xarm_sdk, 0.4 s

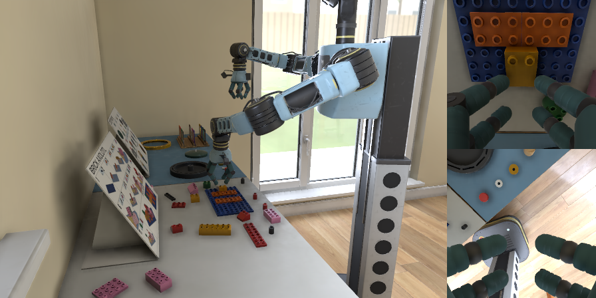R 421 -340 317, 0 0 -100, -34 -94 0, 22, tips 19 -19 109, 19 19 109, -19 20 109, -19 -20 109. L 481 -31 46, 5 -13 -99, 94 34 0, 23, tips 18 20 131, 19 -19 131, -19 -18 131, -19 20 131. Base. Camera 336 1191 511, 10 -96 -27, -99 -10 -1
right.set_servo_cartesian([421.2, -340.4, 317.0, 179.8, 0.2, -19.8])
right.set_gripper_position(166)
right.move_thumb(18.6, -19.2, 108.6)
right.move_index(18.6, 18.8, 108.7)
right.move_middle(-18.6, 19.6, 108.7)
right.move_ring(-18.6, -19.8, 109.2)
left.set_servo_cartesian([481.1, -31.1, 46.5, -180.0, 7.7, 109.8])
left.set_gripper_position(177)
left.move_thumb(18.5, 20.0, 131.3)
left.move_index(18.6, -19.5, 131.4)
left.move_middle(-18.6, -18.1, 131.4)
left.move_ring(-18.6, 19.6, 131.1)
base.move(0.0, 0.0, 0.0)

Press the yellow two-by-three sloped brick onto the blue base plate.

right.set_servo_cartesian([420.7, -340.4, 317.2, 179.7, 0.2, -19.8])
right.set_gripper_position(168)
right.move_thumb(18.6, -18.9, 108.3)
right.move_middle(-18.6, 19.3, 108.5)
right.move_ring(-18.6, -19.8, 109.3)
left.set_servo_cartesian([481.1, -30.9, 29.5, -180.0, 7.8, 109.8])
left.set_gripper_position(1)
left.move_thumb(18.5, 11.6, 131.3)
left.move_index(18.6, -10.4, 131.3)
left.move_middle(-18.6, -10.4, 131.4)
left.move_ring(-18.6, 11.7, 131.1)
base.move(-0.1, 0.1, 0.0)
